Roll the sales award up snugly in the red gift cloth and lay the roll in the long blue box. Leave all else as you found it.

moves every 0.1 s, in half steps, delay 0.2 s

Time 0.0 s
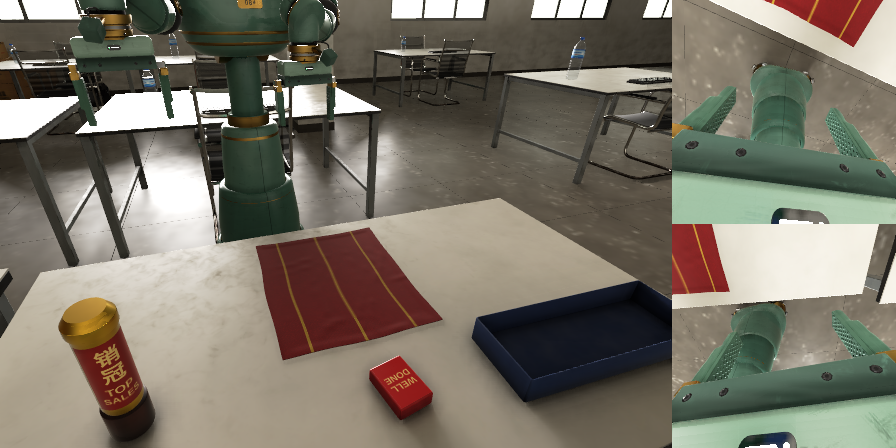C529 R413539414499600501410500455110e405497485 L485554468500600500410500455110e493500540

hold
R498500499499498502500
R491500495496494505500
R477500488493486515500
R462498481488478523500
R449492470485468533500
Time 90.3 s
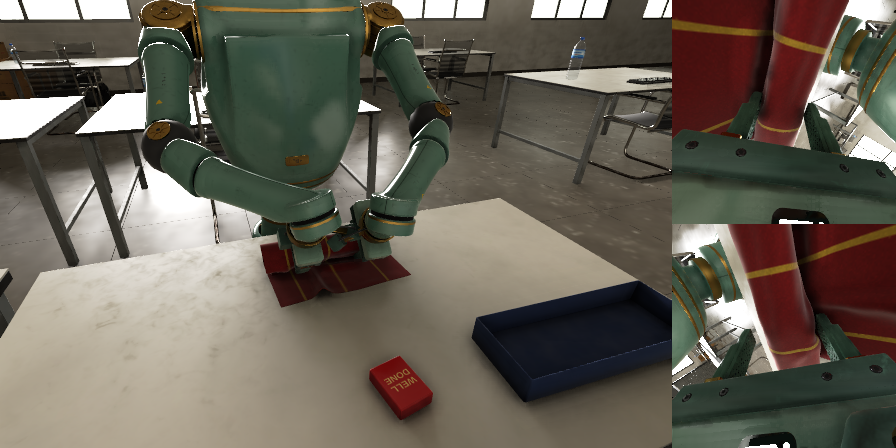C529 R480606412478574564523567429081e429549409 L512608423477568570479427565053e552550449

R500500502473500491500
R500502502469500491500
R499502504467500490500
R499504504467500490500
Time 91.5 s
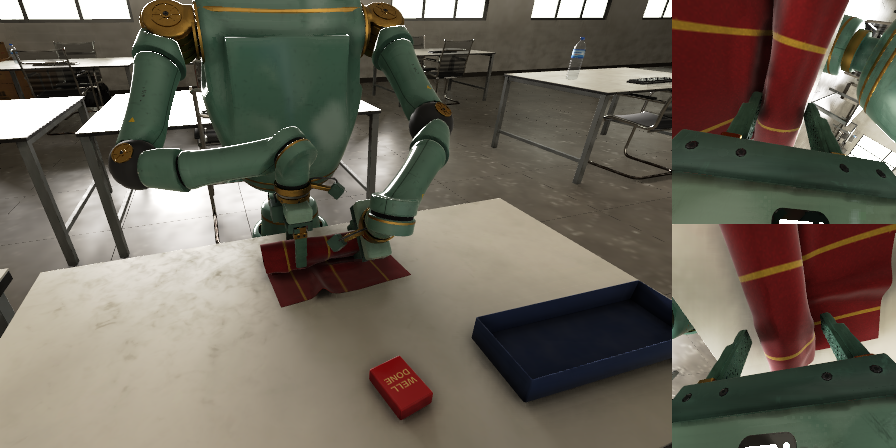C529 R480608413498600502530502405085e409560414 L512608423477568570479427565053e552550448

R500504498471500491500
R500504500475500492497
R500504502479498492500
R500504500479500494497
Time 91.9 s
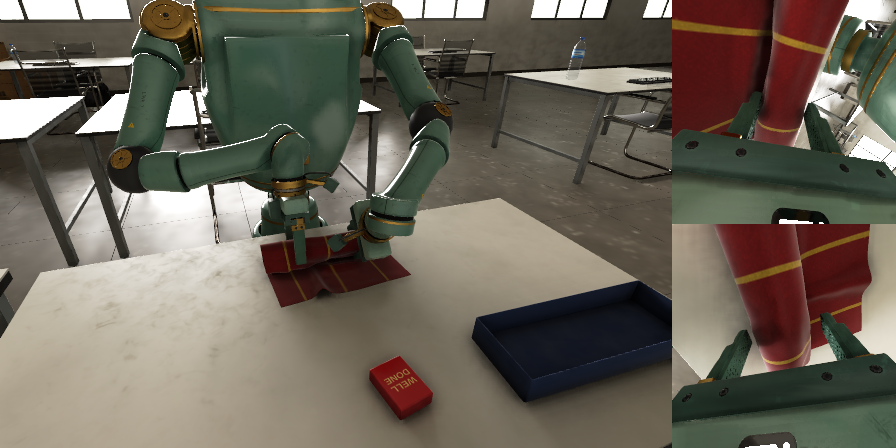C529 R480609413506598479530479407085e406563418 L512608423477568570479427565053e552550448

R500504498481500495500
R502502498483500495497
R500502500485500495500
R500500500487500496497
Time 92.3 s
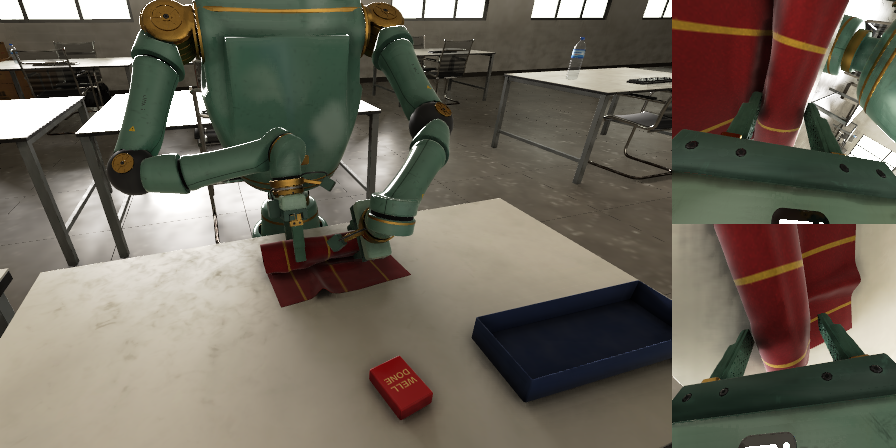C529 R480610412510593465529463411076e403565421 L512608423477568570479427565053e552550448

R500500498490500496500
R500500498494500497497
hold
R500500500498500500497
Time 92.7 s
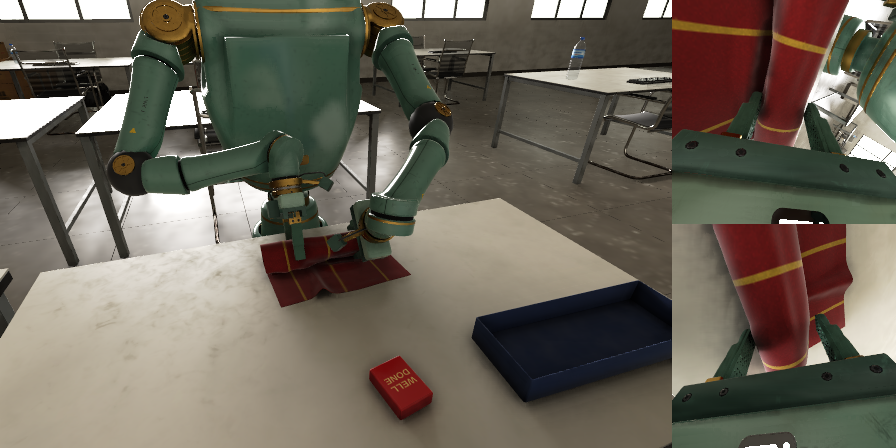C529 R480610412513589457527455415070e402566422 L512608423477568570479427565053e552550448

hold
R500500500500500500497
hold
R500498500500500500497
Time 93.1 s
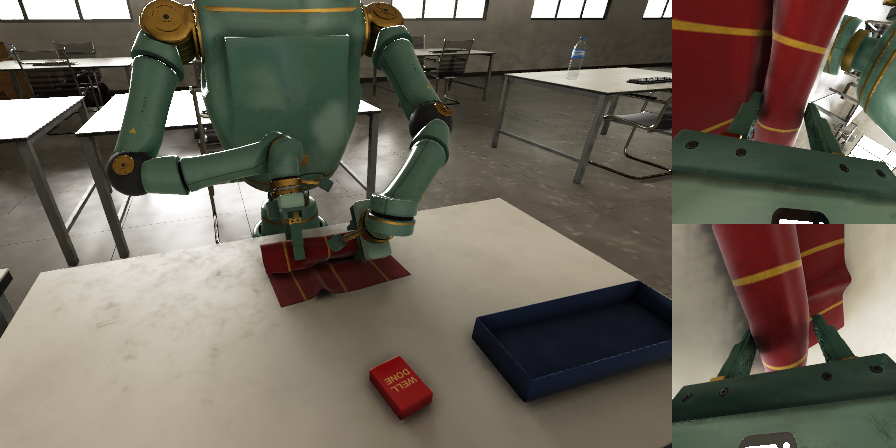C529 R480610412513589456527454415064e402567423 L512608423477568570479427565053e552550448

hold
R500498500500500500497
hold
R500500500500500500497
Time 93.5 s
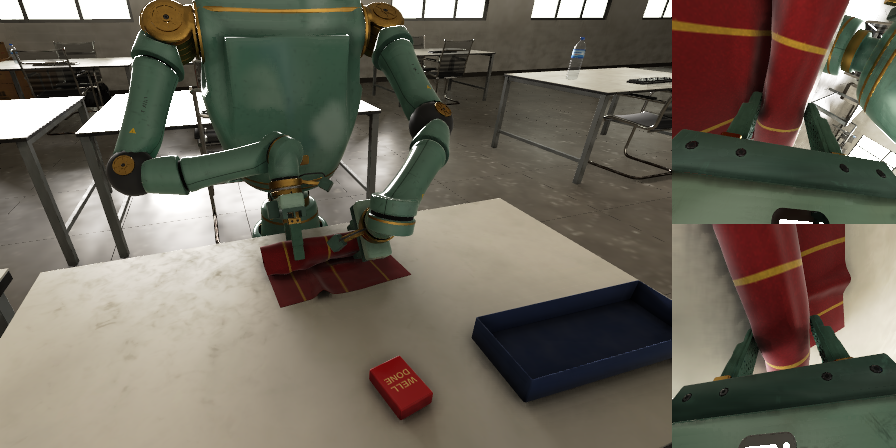C529 R480610412513589456527454415058e402567423 L512608423477568570479427565053e552550448

hold
R500498502500500500497
hold
hold
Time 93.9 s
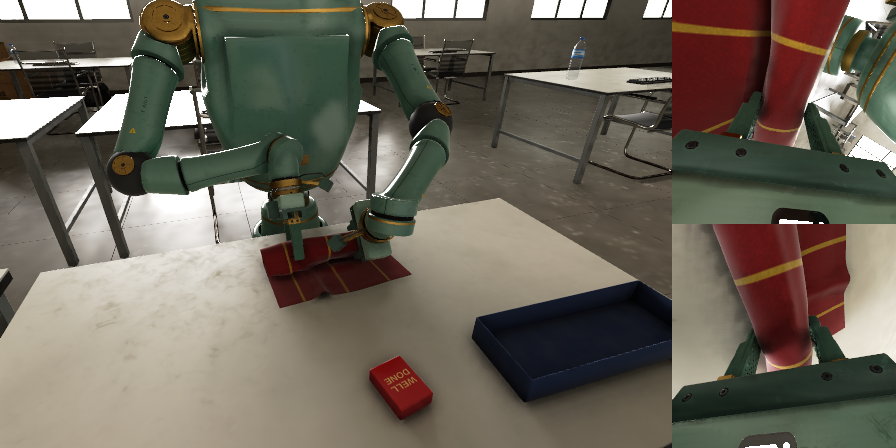C529 R480610412513589457527455415055e402566423 L512608423477568570479427565052e552550448

hold
L500496502500500500514
L500494502500500500520
R500498500498500500497 L500494500494500499500
L500498500490500498503
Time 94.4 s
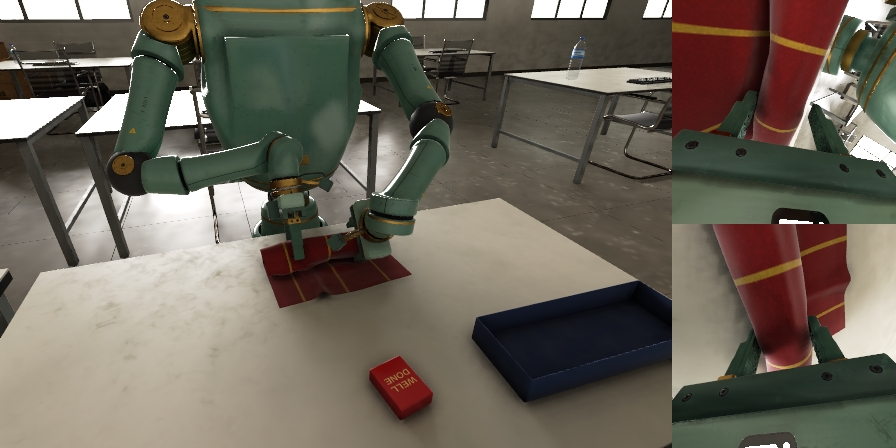C529 R480610412513589457527455415055e402567423 L512607423477568570479427565072e552550448

L500496502489500496500
L500496502489500496506e514510515
L502496502485500495500
L500498502479500494504
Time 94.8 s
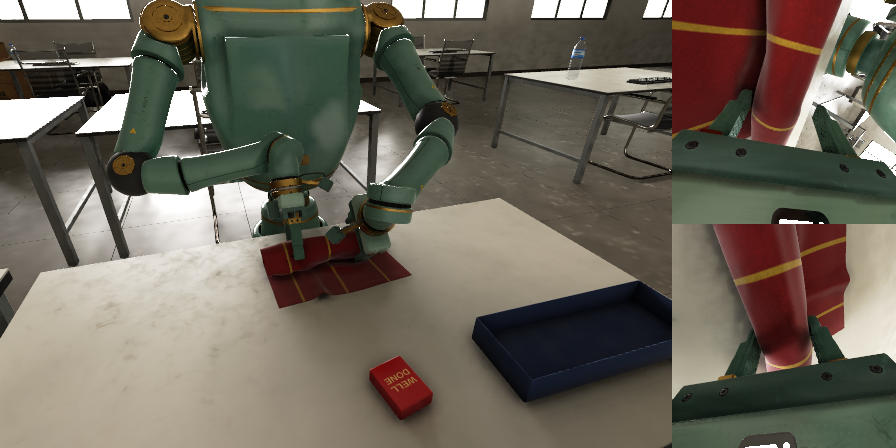C529 R481610412513589456527454415055e402567423 L512607423479573565477432570081e555550450

L499500504473500491500
L499502506469500491500
L499504504467500490500
L497504504468500488500
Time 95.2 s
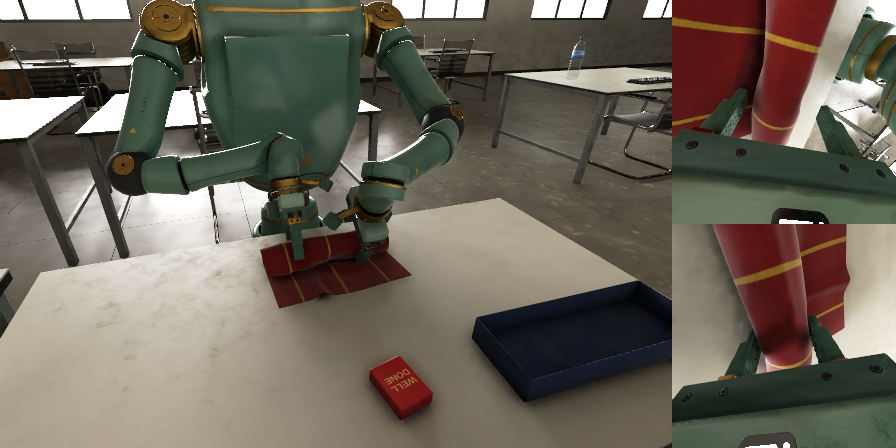C529 R480610412513589456527454415055e402566423 L512607424484585551474447581085e560553455

L498504502468500488500
L497504504467500490500
L500504502467500490500
L500504502467500490500e507522532
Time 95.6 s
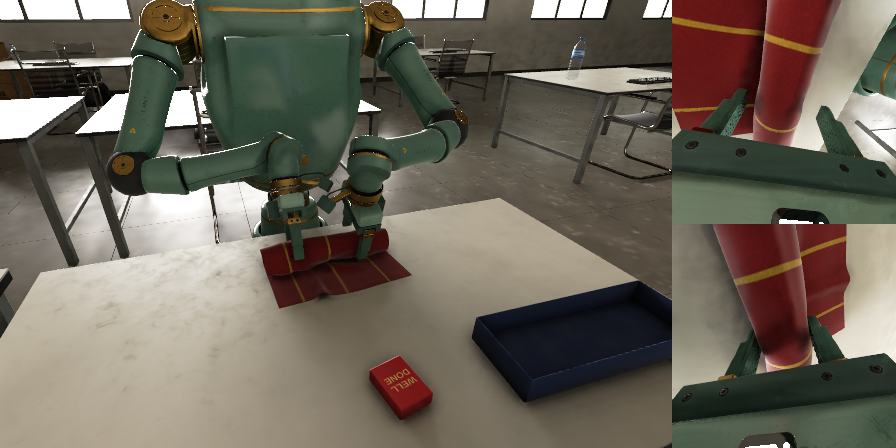C529 R480610412513589456527454415055e402566423 L511608424491596528470471591085e565556461

L502504502467500490500e504524533
L502504500467500490500
L500506498468500488500
L500506498468500488500
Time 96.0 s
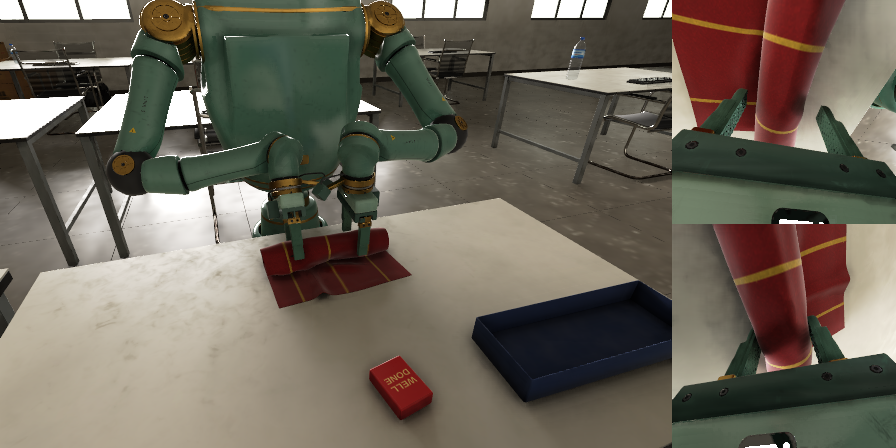C529 R480610412513589456527454415055e402566423 L512608424499600503469497595085e567561468

L498506500471500491500
L500504500475500494497
L502504498479500492500
L502504500481500493497
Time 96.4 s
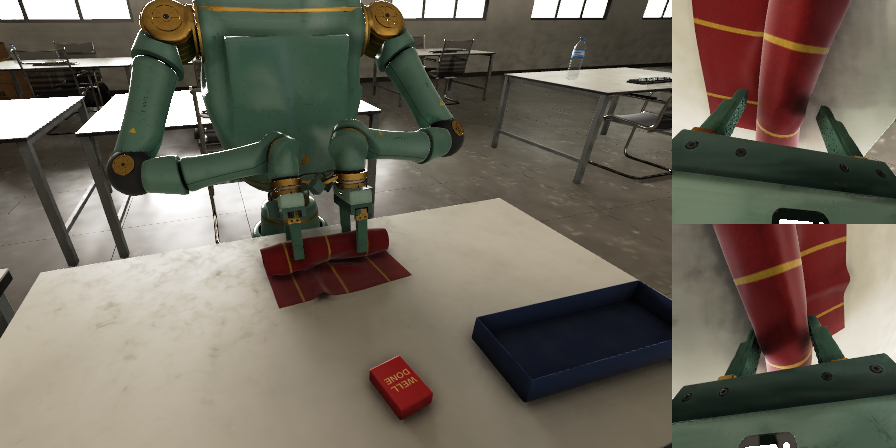C529 R480610412513589456527454415055e402566423 L512610423506598480470521593085e568564473

L500502498481500495500
L500500498483500495497
L498500500485500495500
L498500500487500496497
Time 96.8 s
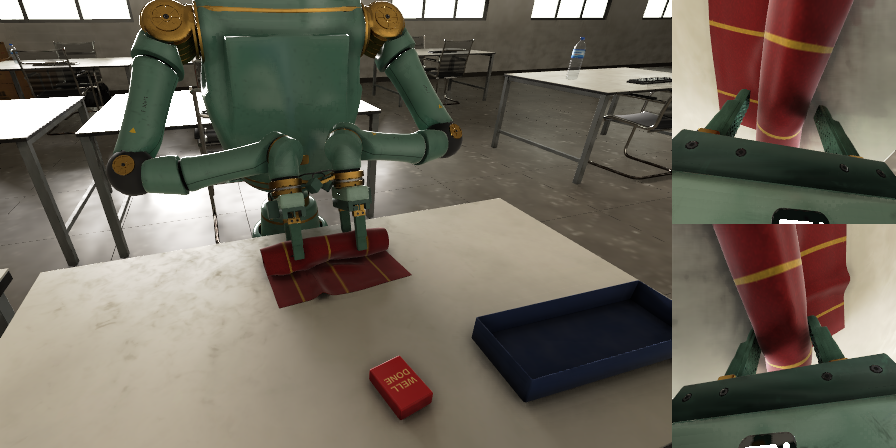C529 R480610412513589456527454415055e402566423 L512610423511593466471536589076e568566477

L500500498490500496500
L500502500494500497497
hold
L500500500498500500497
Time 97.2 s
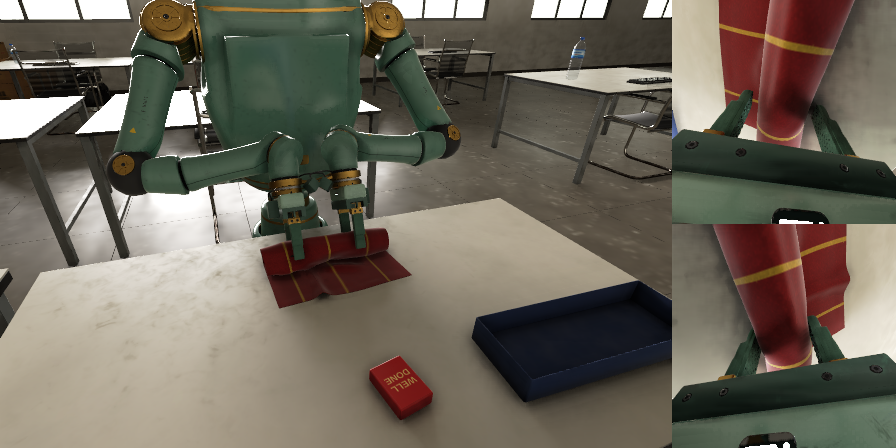C529 R480610412513589456527454415055e402566423 L512610422514590458472544585070e568568479

hold
L500498500500500500497
hold
L500500500500500500497
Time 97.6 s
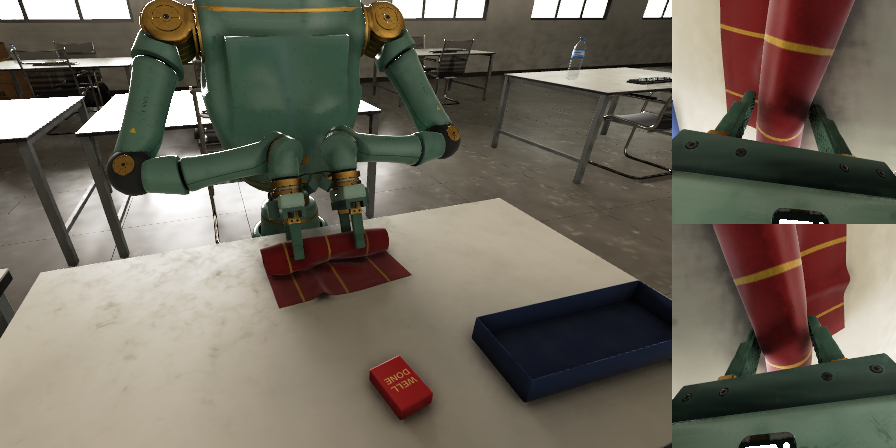C529 R480610412513589456527454415055e402566423 L512611422514589457472545585064e568568479

hold
L500498502500500500497
L500498502
L500500500500500500497
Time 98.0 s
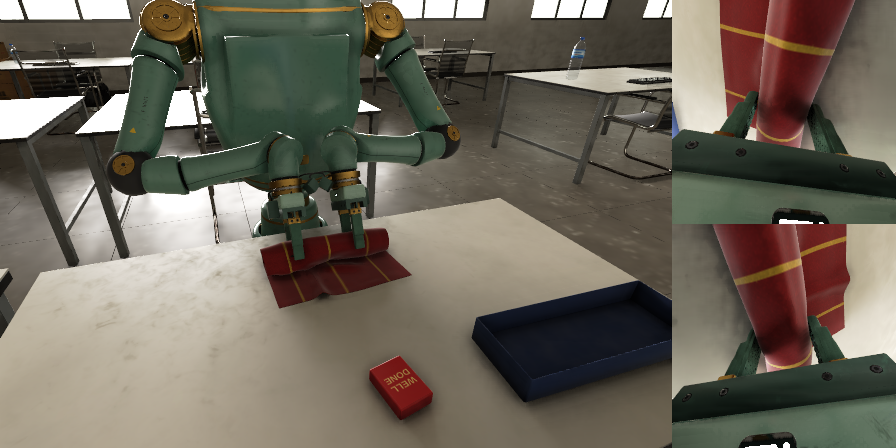C529 R480610412513589456527454415055e402566423 L512611422514589457472545585058e568568479

L500500500
R500498500502500500500 L500500502500500500497
R500498500506500501500 L500498502504500503500
R502498500508500503500 L500498500510500504497
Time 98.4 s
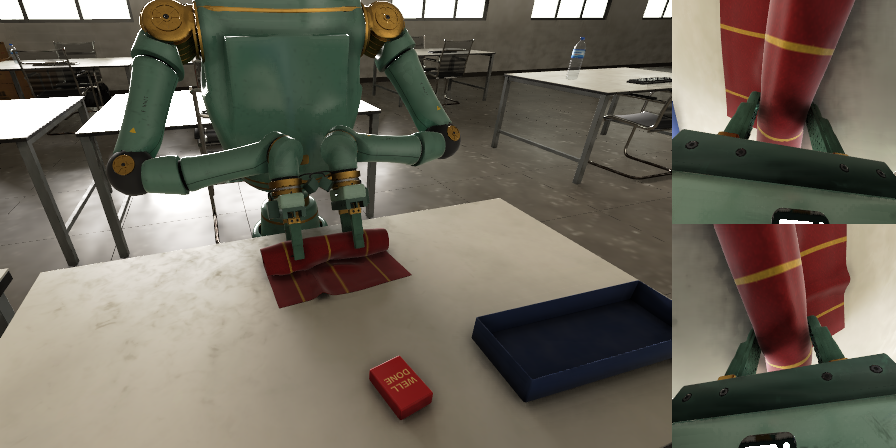C529 R480610412513589456527454415055e402566423 L512611422514589457472545585055e568568479

R502498500513500504500 L502498500515500505500
R500496502521500506500 L500496500521500506500
R498496502527500509500 L500496500525500508500
R498496500529500509500 L500496500529500509500
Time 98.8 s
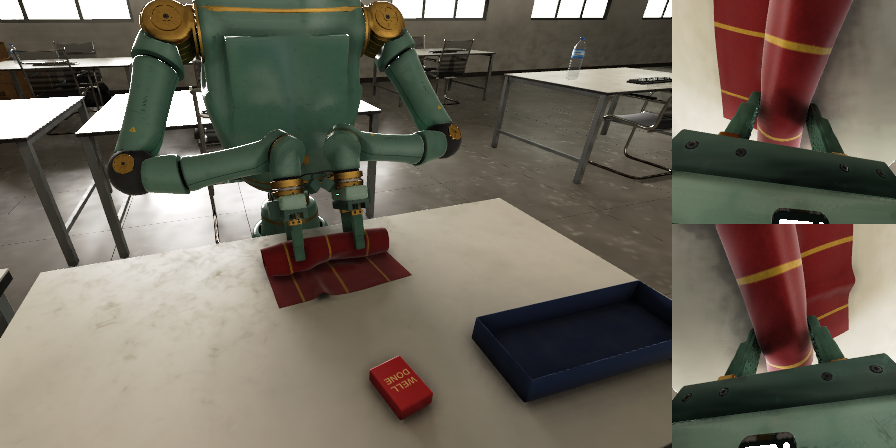C529 R481610412511593464529463412054e403566422 L512610423511593465471536588055e568567478

R500496500531500509500 L500496500531500509500
R500496500531500509500 L500496500531500509500
R500496502531500509500 L500496502531500509500
R500496502531500509500 L500496502531502509500
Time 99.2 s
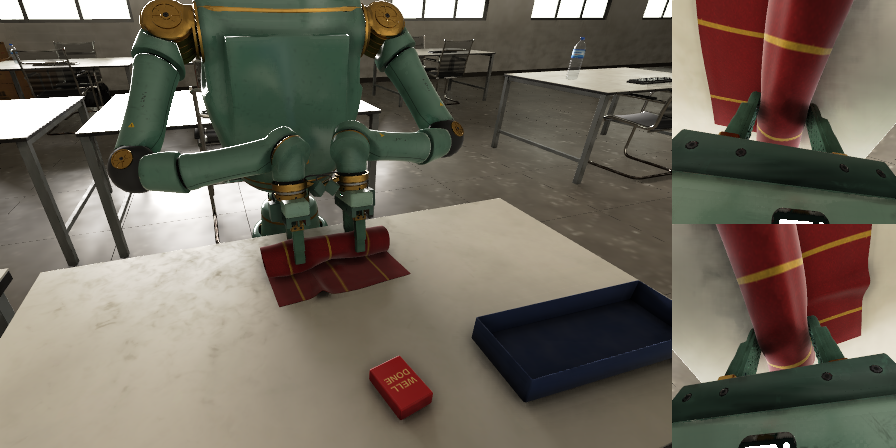C529 R481610412504599486531486406054e406563418 L512610422504599487469514594055e567565473

R500496500530502511500e522490488 L500496502531500509500
R500496500530500511500 L502496502531500509500
R500496502529500509500 L500496502531500509500
R500494500529502509500 L500496500531500509500
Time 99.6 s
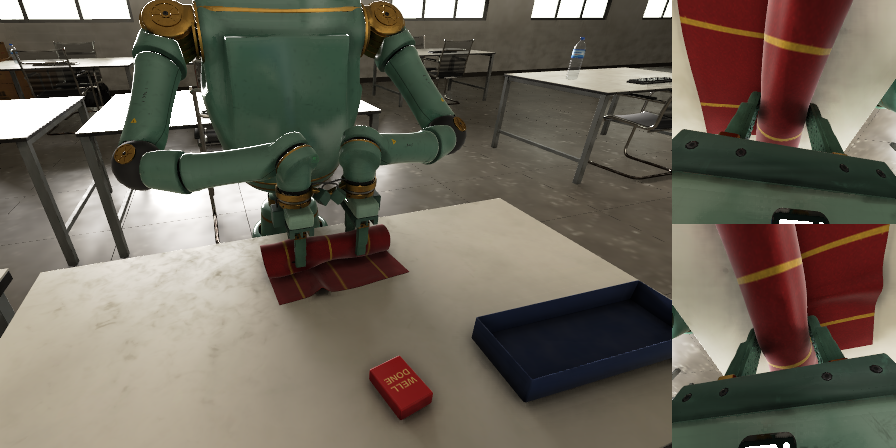C529 R481609412495599510531511405054e410560415 L512610423497599511469489594055e567561467

R498496500531502509500 L500496502531500509500
R500496500531500509500 L500496502531500509500
R500496502531500509500 L500496502531500509500
R500496502529500511500 L500494502531500509500
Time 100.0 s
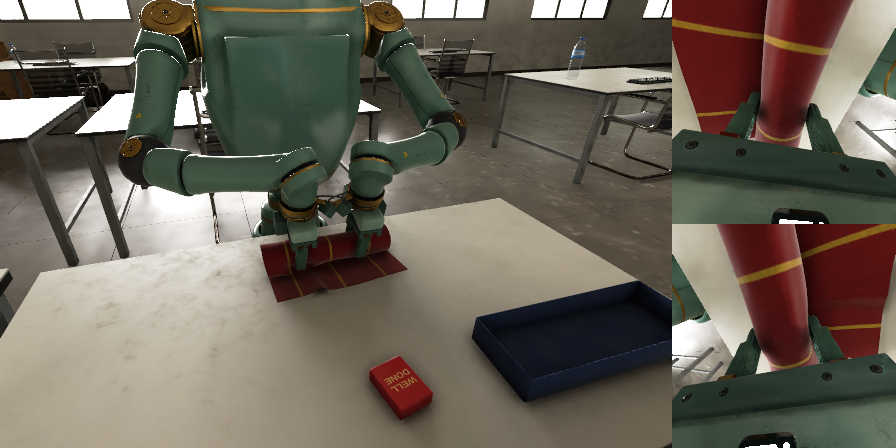C529 R481609412488594533529535411055e416557412 L512609423489594534471465589055e564557461

R498496502529500511500 L500494502531500509500
R498494500529502509500 L500496500529500509500
R500494500527502509500 L500496500527500509500
R500496500523500508500 L502496500523500508500
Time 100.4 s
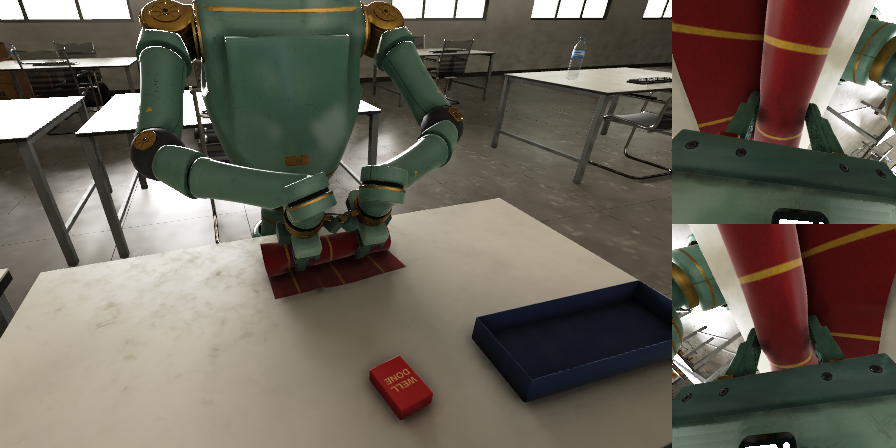C529 R480608412481582554525557422055e423553410 L512609423482582555475443578055e560554455

R500496500515500505500 L502496500515500505500
R500496500510500504500 L502496500510500502500
L500498502506500501500
R500498500502500500500
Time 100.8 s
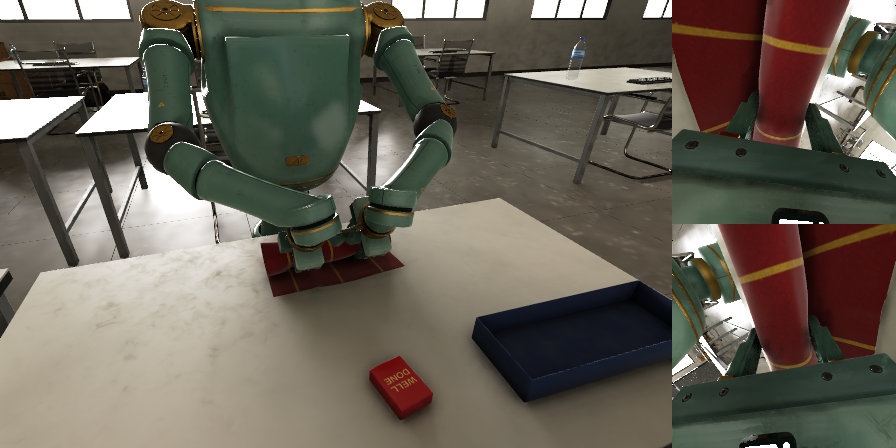C529 R481608412478572566522569431055e430551409 L512608423478572566478430568055e555551450

hold
hold
R498496502500500500509
R498492502498500500518
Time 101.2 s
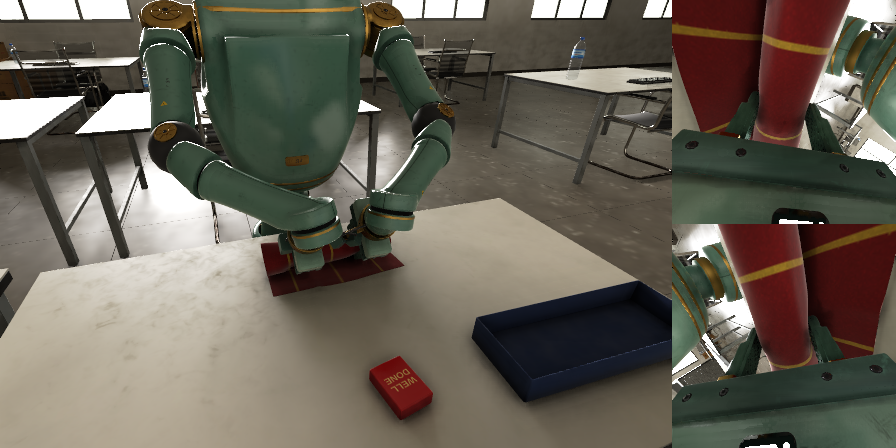C529 R481608412478571567522571433055e432550410 L512608423478570567479429567055e554551450

R500492500494500499500
R500496500490500498503 L500498500
R500496500489500496500
R500496498489500496505
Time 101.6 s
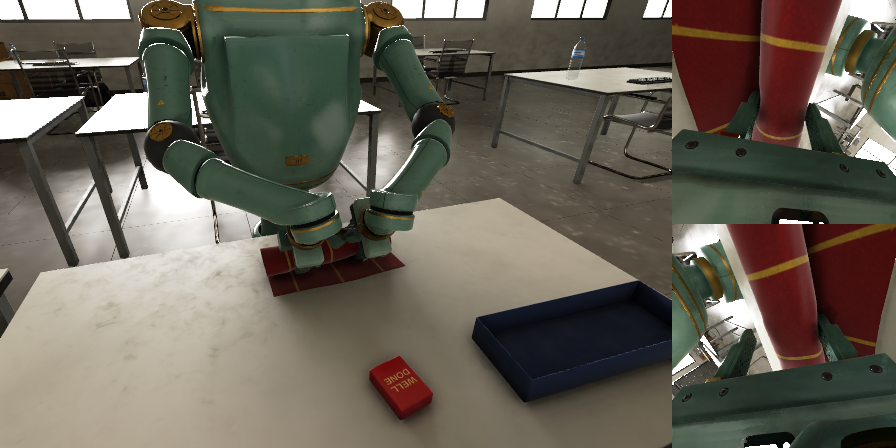C529 R481607412478573565522569431076e430550409 L512608423478570567479429567055e554551450

R501496496485500495500
R503496494479500494504
R503498494473500491500e471514505
R501500496469500491500
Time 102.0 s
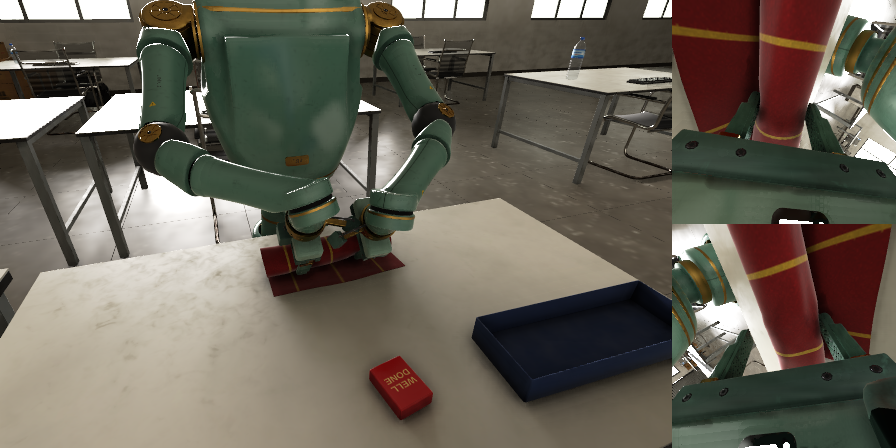C529 R481606411481580556525559423085e426550408 L512608423478570567479429567055e554551450

R498502498469500491500
R500504502469500491500
R499506504470500489500
R499504506470500489500
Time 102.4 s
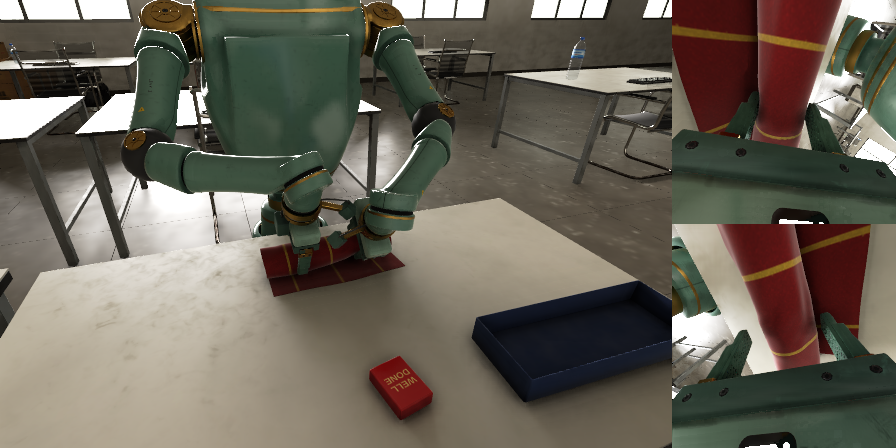C529 R481606410487592536528539412085e419553409 L512608423478570567479429567055e554551450

R497504506467500490500
R497504504467500490500e477520518
R500504502469500491500e480522521
R500506500469500491500
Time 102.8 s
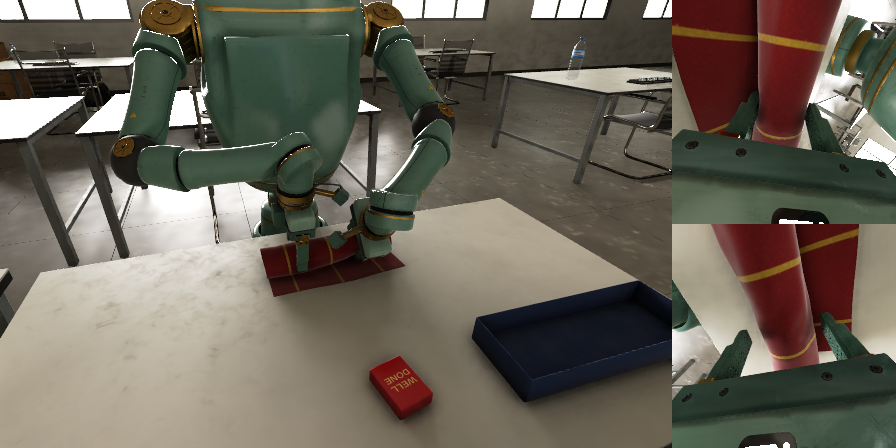C529 R481607411495599513530514406085e412557412 L512608423478570567479429567055e554551450

R500506500469500491500
R500506500469498491500
R500504500471500491500
R500504500475500492497
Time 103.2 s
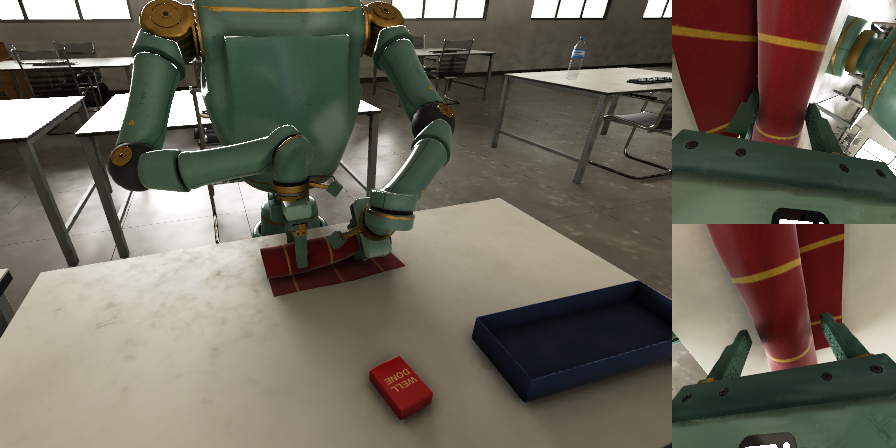C529 R481608411502599489530489405085e408561416 L512608423478570567479429567055e554551450

R500504498479500494500
R502504498481500495497
R502502498481500495500
R500500500483500495497
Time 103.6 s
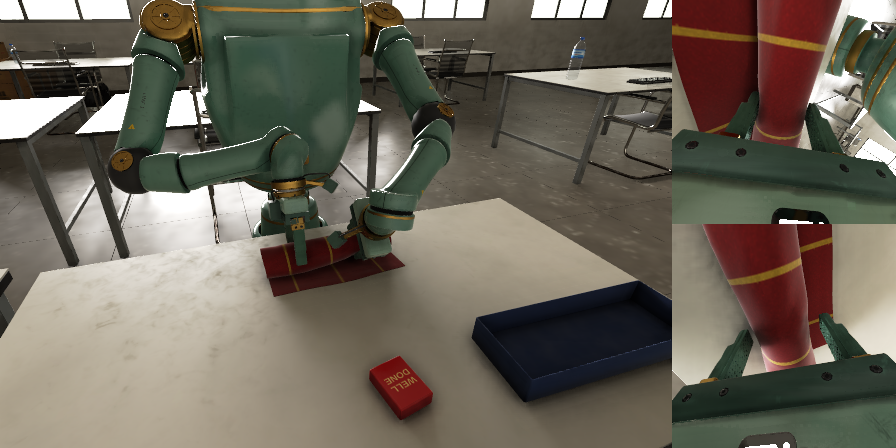C529 R481609411508596472529471409078e405564420 L512608423478570567479429567055e554551450

R500500498485500495500
R500500500487500496497
R500500500490500496500
R500500500494500497497
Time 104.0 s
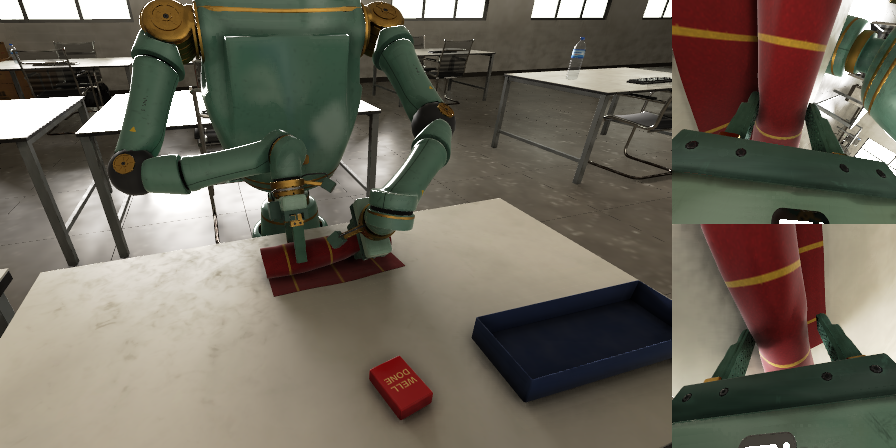C529 R481610410512591460528458413072e403566422 L512608423478570567479429567055e554551450

R500500500496500499500
R500500500498500500497
hold
R500498500500500500497
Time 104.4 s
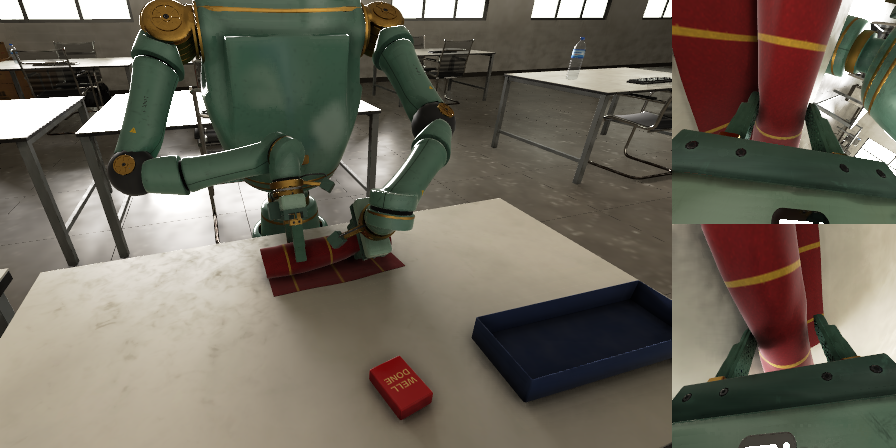C529 R481610410513589456527454415067e403566422 L512608423478570567479429567055e554551450

hold
R500498500500500500497
hold
R500500502500500500497 L500498500500500500497
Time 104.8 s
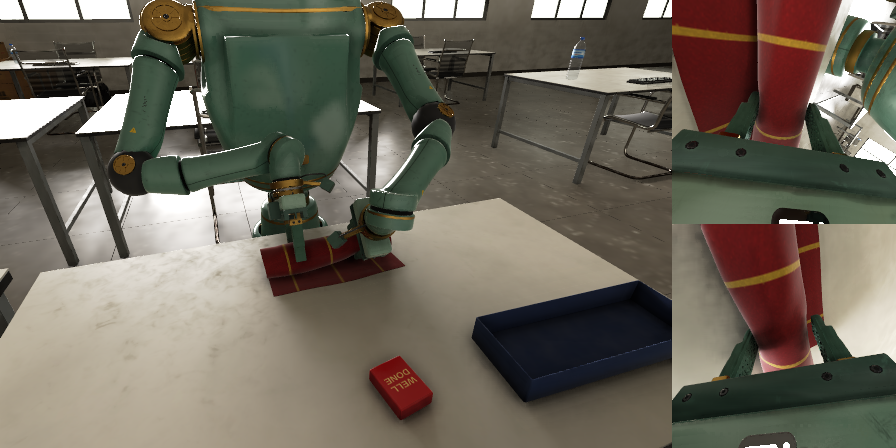C529 R481610410513589456527454415061e403566422 L512608423478570567479429567055e554551450

R500500502
R500500502500500500497
hold
R500500500500500500497
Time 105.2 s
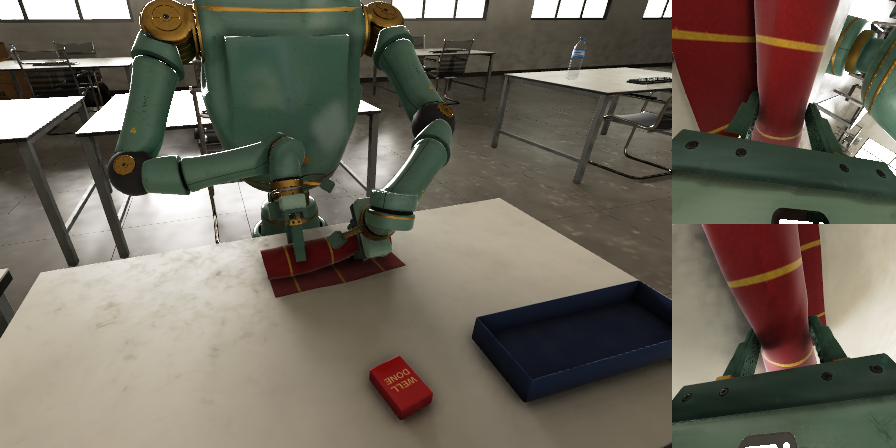C529 R481610410513589456527454415056e403566422 L512608423478570567479429567054e554551450

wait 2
L500496502500500500509
L500492502500500500518
L500492500494500497500
L500496498490500496503
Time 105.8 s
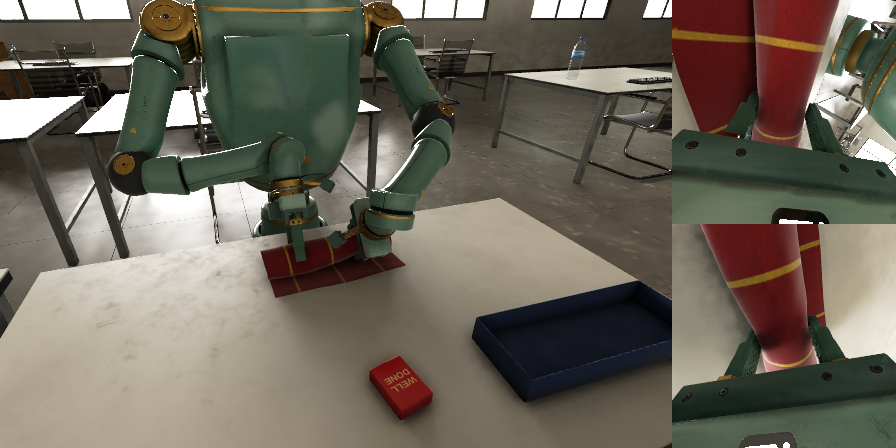C529 R481610410513589456527454415056e403566422 L512608423478571567479429567064e554551450

L501496496489500496500e510508510
L501496494489500496506
L501496492485500495500
L502496490479500494504
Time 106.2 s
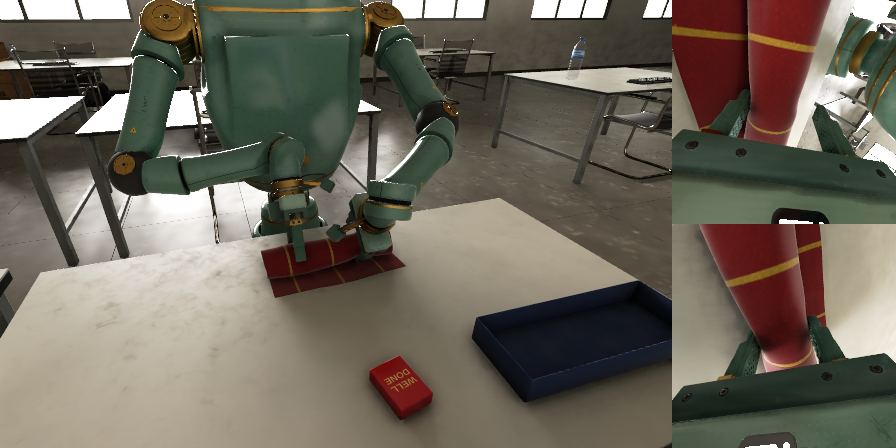C529 R481610410513589456527454415055e403566422 L512607423480575563477434571075e556551451

L503498492473500491500
L503502494471500491500
L502504498469500491500
L500504502467500490500
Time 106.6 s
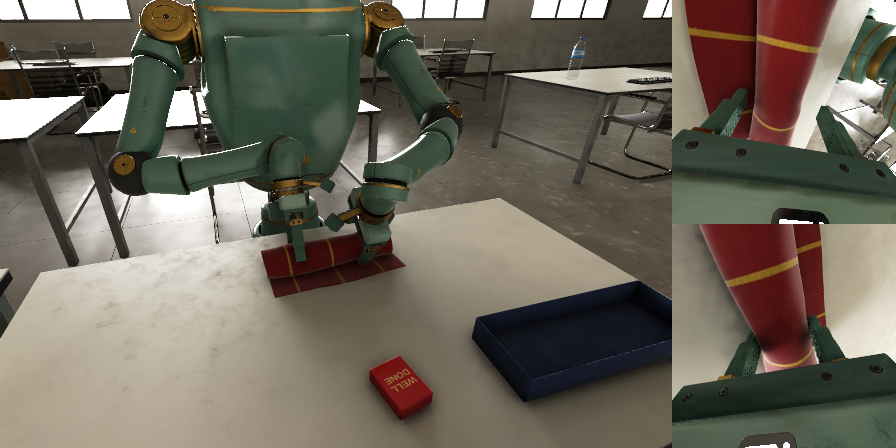C529 R481610410513589456527454415055e403566422 L513606421484585550474447581085e560552454

L499504504467500490500
L499506506469500491500
L499506506470500489500e509524530
L499504504470500489500
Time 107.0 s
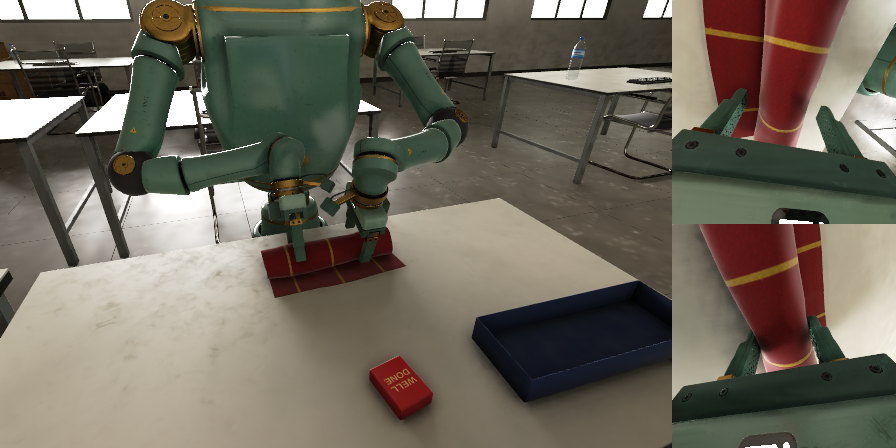C529 R481610410513589456527454415055e403566422 L513607420491595528471470591085e565556460

L500504502469500491500
L500504500469500491500
L498506500467500490500
L498506498469500491500
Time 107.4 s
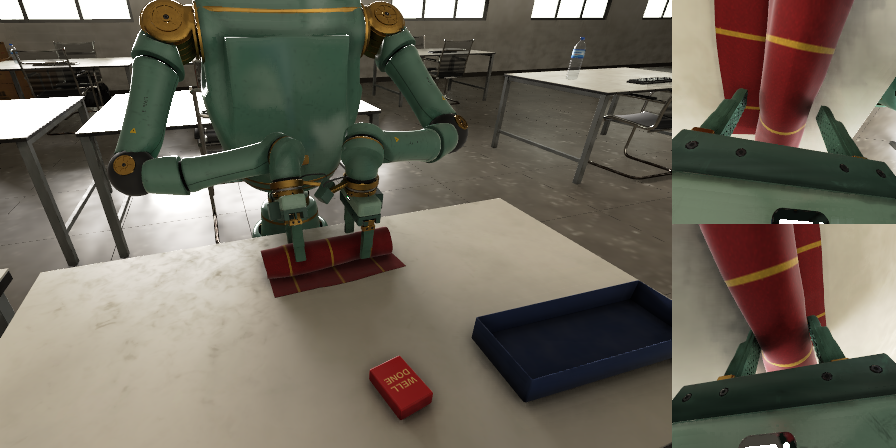C529 R481610410513589456527454415055e403566422 L513608421498600505469495595085e567560467

L500504498473500491500
L500502498475500492497
L500504498477500492500
L500504498481500495497
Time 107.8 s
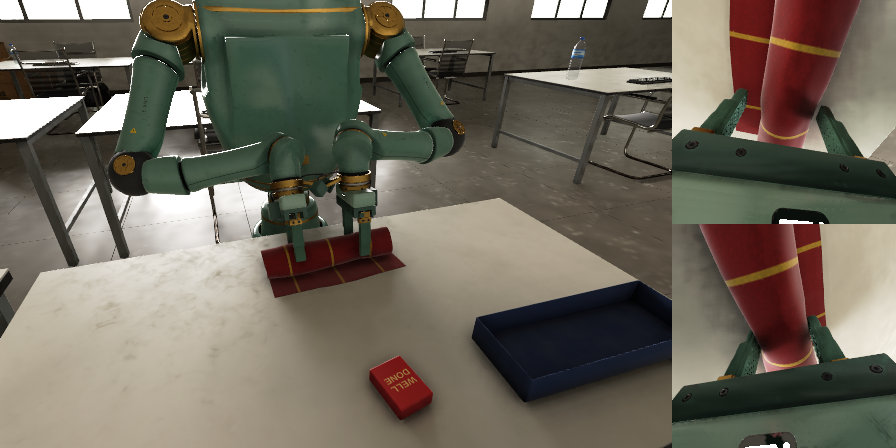C529 R481610410513589456527454415055e403566422 L513609420506598483470518594085e568564472

L500504500483500495500
L502502498483500493497
L500500498485500495500
L498500498487500496497
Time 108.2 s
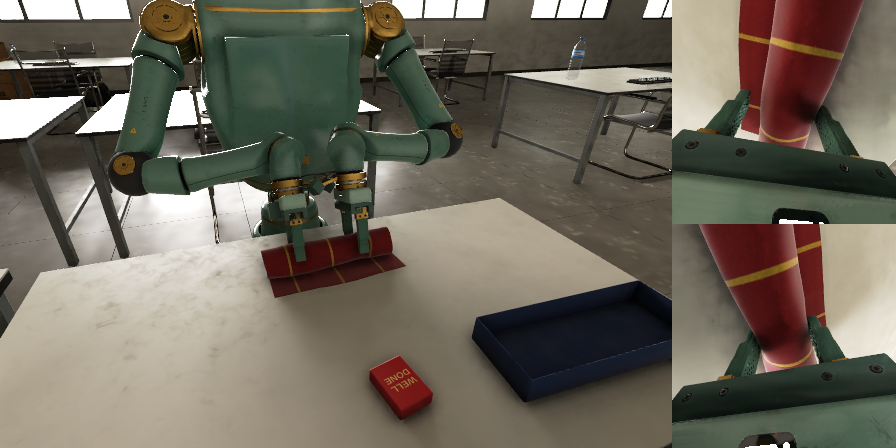C529 R481610410513589456527454415055e403566422 L513610420510594468471534589079e568566476

L498502500490500496500
L500500500494500499497
L500500500496500499500
L500500500498500500497
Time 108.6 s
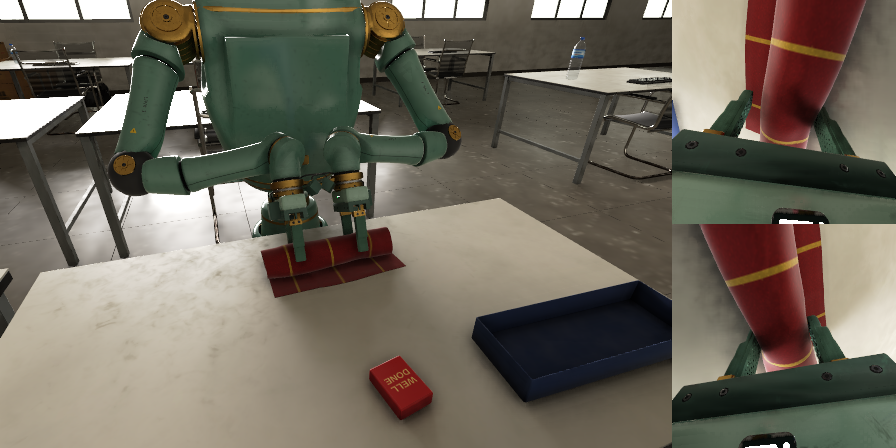C529 R481610410513589456527454415055e403566422 L513610420514590459472544586073e568567478

hold
L500498500500500500497
hold
L500500500500500500497
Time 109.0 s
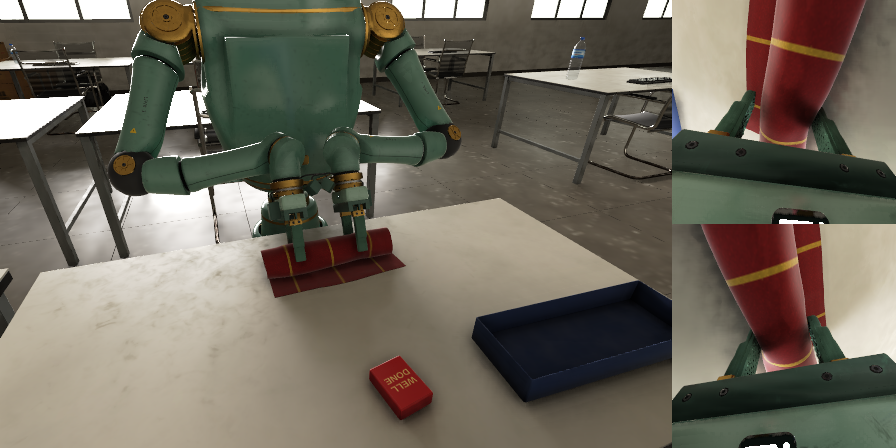C529 R481610410513589456527454415055e403566422 L513610419514589457472545585067e568567478

hold
L500500500500500500497
hold
L500498500500500500497
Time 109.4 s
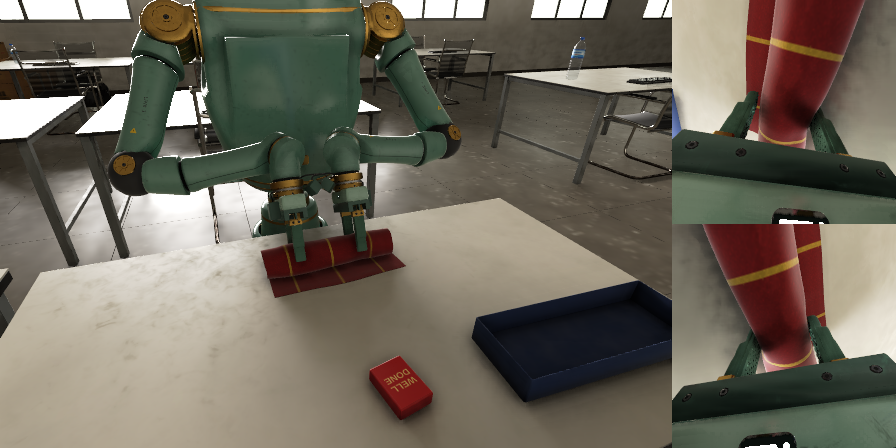C529 R481610410513589456527454415055e403566422 L513610419514589457472545585061e568567478

hold
R500500502504498501500 L500498500504500501497
R500498502510498504500 L500498502508500501500
R500498502515500505500 L500496502513500504497
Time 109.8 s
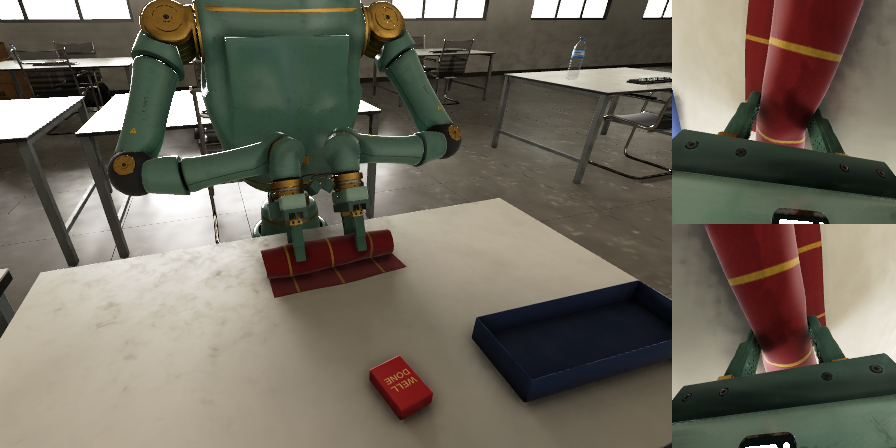C529 R481610410513589456527454415055e403566422 L513610419514589457472545585056e568567478

R500498502519500507500 L500496502519500507500
R498496502525500508500 L500496502525500508497
R498496502529500509500 L500496502529500509500
R498496502531500509500 L502496502531500507500
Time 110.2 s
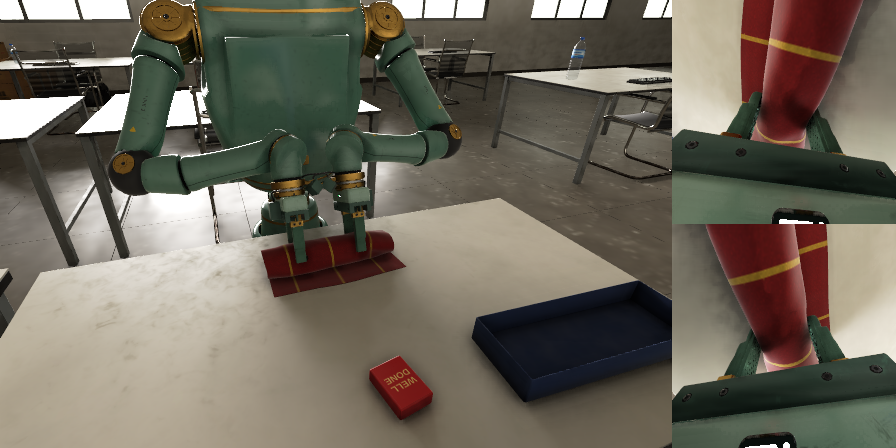C529 R481610410510593466529464411055e404565421 L513610420510594467471535589052e568567476

R497496504530500511500 L501496504533500508500
R498496502530500511500 L501496504533500510500
R498496502531500509500 L499498504531500509500
R500496502531500509500 L502496502531500509500
